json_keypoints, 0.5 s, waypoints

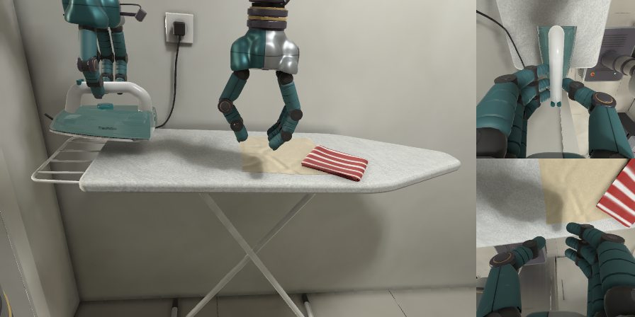R 530 490 999, 2 0 -100, 99 -13 2, 48, tips 0 -39 231, 37 37 235, 0 37 235, -37 37 235. L 133 632 1063, 0 -1 -100, -3 -100 1, 23, tips 0 28 231, 37 -23 234, 0 -24 234, -37 -24 234. Camera 392 -201 1262, 12 89 -43, 99 -10 7
{"right": {"points": [527.4, 490.6, 1118.9, 496.5, 494.5, 998.1, 564.3, 485.9, 999.8], "thumb": [0.0, -39.4, 231.4], "index": [36.8, 37.2, 234.7], "middle": [0.0, 37.2, 234.7], "ring": [-36.8, 37.2, 234.7]}, "left": {"points": [133.6, 633.1, 1183.5, 132.6, 610.1, 1063.7, 133.9, 653.5, 1063.2], "thumb": [0.0, 28.2, 231.1], "index": [36.8, -23.2, 234.2], "middle": [0.0, -23.5, 234.3], "ring": [-36.8, -23.8, 234.4]}}

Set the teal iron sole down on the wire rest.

{"right": {"points": [527.3, 490.3, 1119.1, 496.2, 494.4, 998.3, 564.4, 485.7, 1000.0], "thumb": [0.0, -40.0, 231.6], "index": [36.9, 37.8, 235.0], "middle": [0.0, 37.8, 235.0], "ring": [-36.9, 37.8, 235.0]}, "left": {"points": [122.3, 630.0, 1187.7, 115.9, 615.8, 1067.8, 126.9, 641.9, 1067.5], "thumb": [0.0, 11.9, 224.8], "index": [36.9, -15.2, 231.3], "middle": [0.0, -15.4, 231.1], "ring": [-36.9, -15.1, 231.0]}}
